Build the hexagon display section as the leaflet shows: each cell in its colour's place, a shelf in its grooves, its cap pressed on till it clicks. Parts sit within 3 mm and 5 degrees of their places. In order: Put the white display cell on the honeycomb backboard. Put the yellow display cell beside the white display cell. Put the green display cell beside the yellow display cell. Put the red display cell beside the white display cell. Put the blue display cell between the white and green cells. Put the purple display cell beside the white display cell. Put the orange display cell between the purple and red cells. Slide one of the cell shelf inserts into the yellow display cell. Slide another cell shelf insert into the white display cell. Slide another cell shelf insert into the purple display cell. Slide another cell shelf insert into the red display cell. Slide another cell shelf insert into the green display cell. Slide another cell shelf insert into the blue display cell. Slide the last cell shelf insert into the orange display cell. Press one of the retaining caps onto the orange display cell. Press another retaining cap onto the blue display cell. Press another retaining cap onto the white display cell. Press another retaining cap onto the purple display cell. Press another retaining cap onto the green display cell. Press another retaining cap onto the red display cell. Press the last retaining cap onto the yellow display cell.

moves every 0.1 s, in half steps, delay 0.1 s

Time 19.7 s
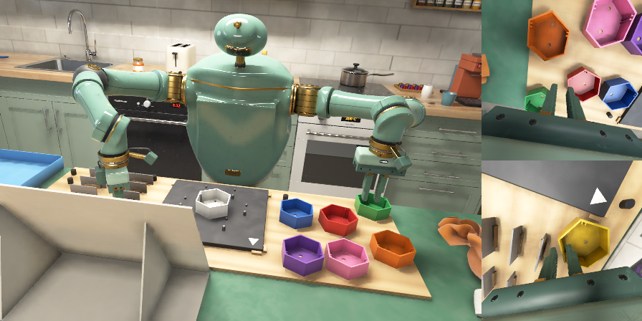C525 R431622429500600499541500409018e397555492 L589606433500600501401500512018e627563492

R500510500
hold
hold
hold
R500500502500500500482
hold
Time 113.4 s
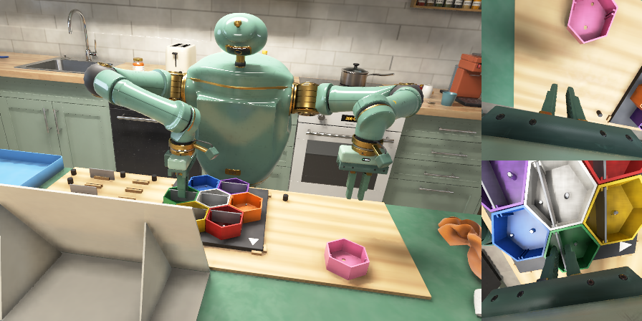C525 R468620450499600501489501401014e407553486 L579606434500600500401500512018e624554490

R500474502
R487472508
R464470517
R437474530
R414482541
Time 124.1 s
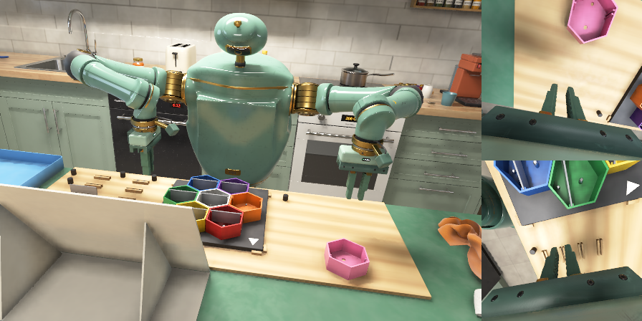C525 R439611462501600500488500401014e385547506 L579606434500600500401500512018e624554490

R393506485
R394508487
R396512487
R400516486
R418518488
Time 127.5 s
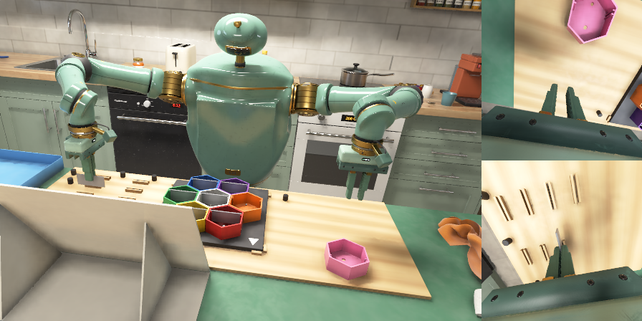C525 R406614455500600500487500401002e375552520 L579606434500600500401500512018e624554490

R602482493
R602486491
R602488491
R604488491
R604490491
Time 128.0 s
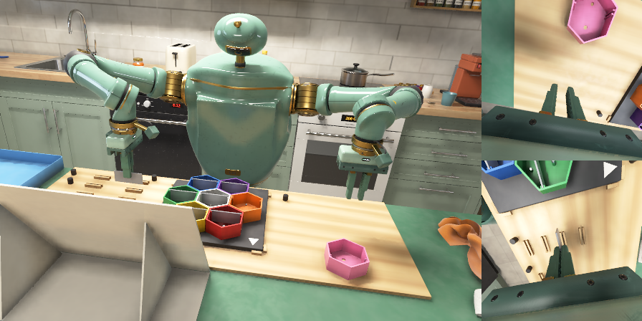C525 R433610453499600500487500401002e385547506 L579606434500600500401500512018e624554490

R604492491
R604494491
R604494491
R604496491e577492454
R604496491
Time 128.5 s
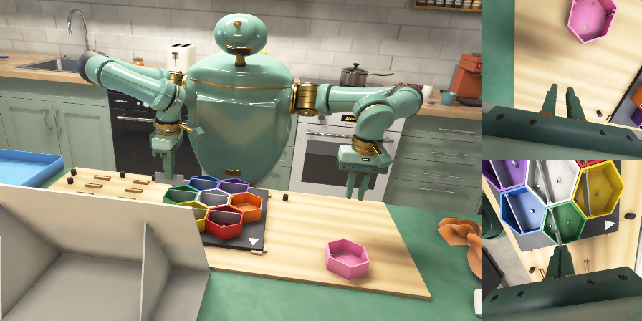C525 R462607450499600500487500401002e403545491 L579606434500600500401500512018e624554490

R602498491
R602500491
R603502489
R601504489
R596506490
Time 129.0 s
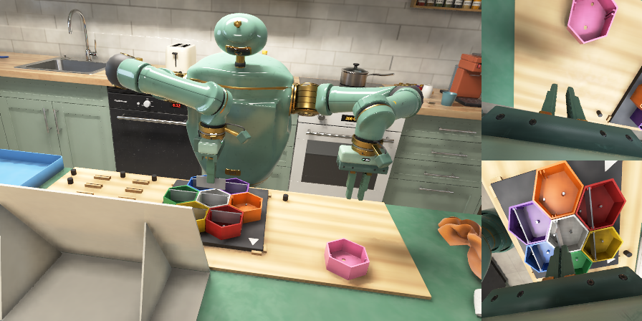C525 R490607447499600500487500401002e427545481 L579606434500600500401500512018e624554490

R580508492
R562508494
R544510495
R530512496
R516508498
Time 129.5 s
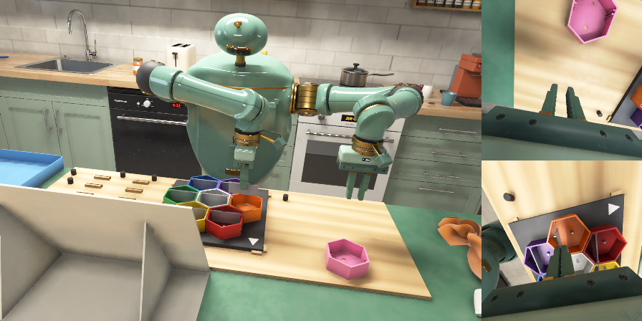C525 R510610445500600500487500401002e446548478 L580606434500600500401500512018e624554490

R504502500
hold
hold
hold
hold
R498502502
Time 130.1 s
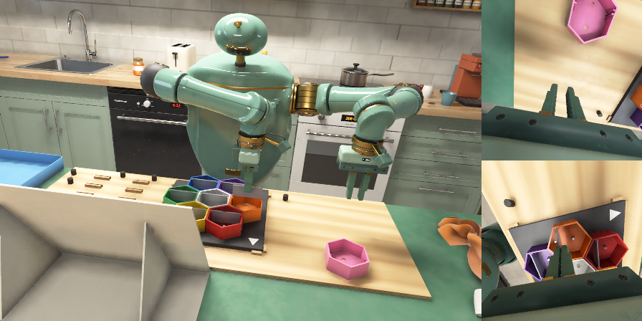C525 R512611445500600499487499401002e448549478 L580606434500600500401500512018e624554490

R498504502500498500500
R498506502
R500508500
R500508500
R500508502
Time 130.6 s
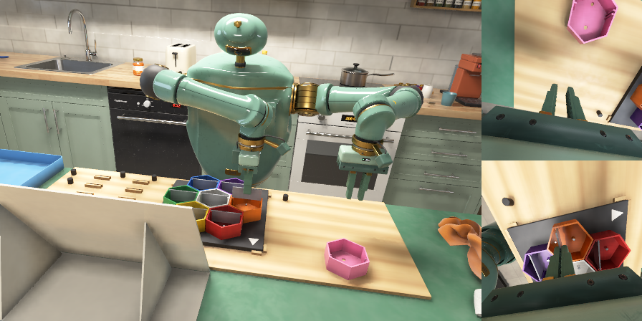C525 R512613445500600499488499401002e448550477 L580606434500600500401500512018e624554490

hold
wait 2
R500500500
R500502500
R500510502
R500518502
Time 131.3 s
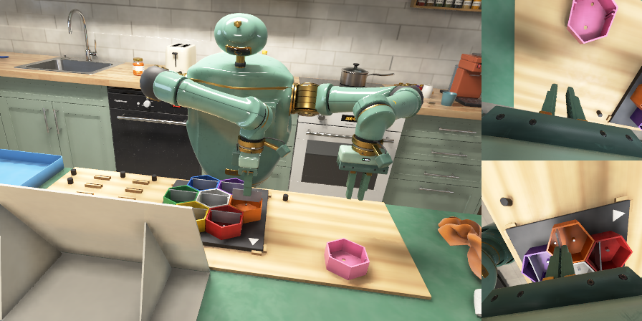C525 R512614445500600499488499401002e448550477 L580606434500600500401500512018e624554490

R498522502
R498522500
R500518500
R500512502
R500506502
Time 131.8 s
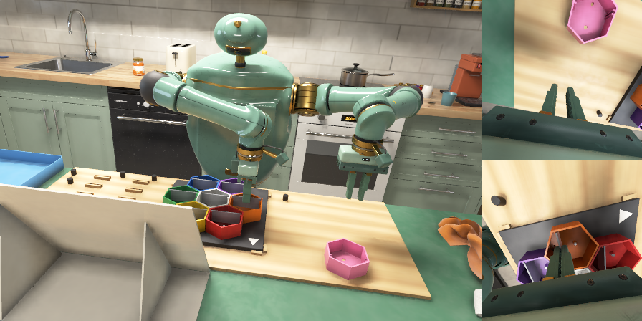C525 R512620445500600500488500401002e448554476 L579606434500600500401500512018e624554490

hold
hold
R500500502500500500514 L500500500500500500509
R500500502500500500513
R500500500
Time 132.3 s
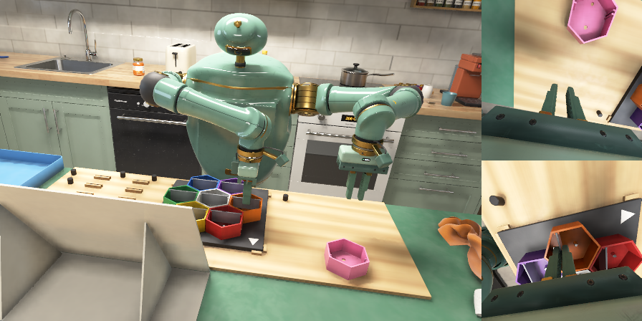C525 R512621445500600499488499401016e448554476 L580606434500600500401500512026e624554490

hold
hold
R500490502
R500482502
R500476502
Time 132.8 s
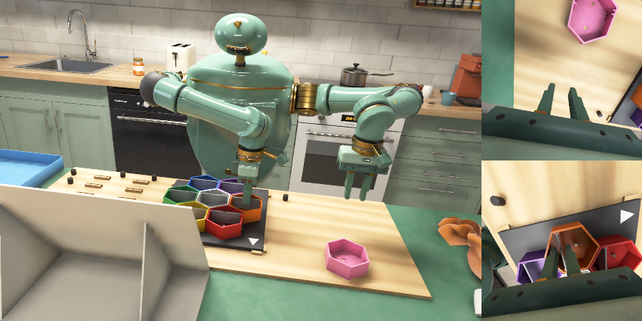C525 R512619445500600499488499401015e448554476 L580606434500600500401500512027e624554490

R496472500500502500500
R480464502500514500500
R460458505500528500500
R434460506502534500500
R414466507502534500500
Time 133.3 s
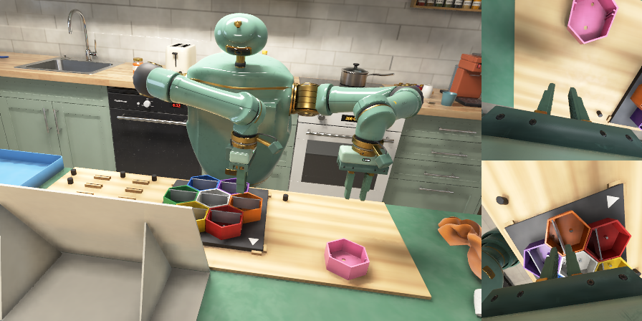C525 R506610445500600499474499403015e443548477 L580606434500600500401500512027e624554490

R402474508500534500500
R400478508500536502500
R401482510500536502500
R400486508500534502500
R398490509502534502500
